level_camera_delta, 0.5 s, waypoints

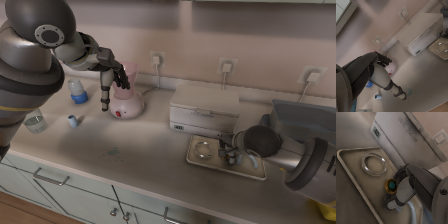R 190 452 341, 0 100 0, -7 0 100, 29, tips 13 11 91, 13 68 91, 5 37 62, -8 34 56, -18 33 50. L -125 211 334, 0 100 0, -28 0 -96, 81, tips 13 10 103, 18 -89 104, 3 -90 105, -11 -90 102, -24 -88 86. Camera 455, 0 62 79, 100 0 0

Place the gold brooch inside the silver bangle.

R500500500500500500489t501506500i501491500m500500500r500500500l500500500 L500500500
